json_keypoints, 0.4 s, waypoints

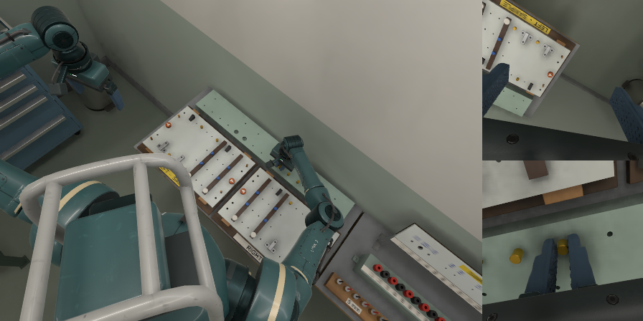R 560 -170 14, 1 -1 -100, 32 95 0, 14. L 339 362 444, 0 0 -100, 0 100 0, 110. Base. Camera 67 -99 1047, 40 8 -91, 39 -92 9
{"right": {"points": [558.7, -169.5, 134.4, 554.1, -186.3, 14.4, 565.0, -154.2, 14.3]}, "left": {"points": [339.1, 361.6, 564.4, 339.1, 426.6, 444.4, 339.1, 296.6, 444.4]}, "base": [0.0, 0.0, 0.000]}

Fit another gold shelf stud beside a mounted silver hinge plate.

{"right": {"points": [558.6, -169.4, 145.3, 556.3, -179.6, 25.3, 562.7, -160.7, 25.3]}, "base": [0.0, 0.1, 0.000]}
